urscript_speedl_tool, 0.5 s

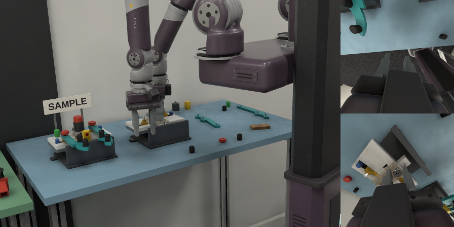R -59 439 1522, 0 100 0, -3 0 -100, 31. L -97 408 1262, -1 100 0, 97 1 24, 39. Base. Camera 527, -1 27 96, 100 5 0

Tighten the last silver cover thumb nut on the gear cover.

speedl(in_tool([0.004, 0.000, 0.000, -0.01, 0.00, -1.49]), a=5) # right
rq_move(172) # right
speedl(in_tool([0.000, 0.000, 0.000, 0.00, 0.00, 0.00]), a=5) # left
rq_move(148) # left
set_base([0.000, 0.000, 0.000])
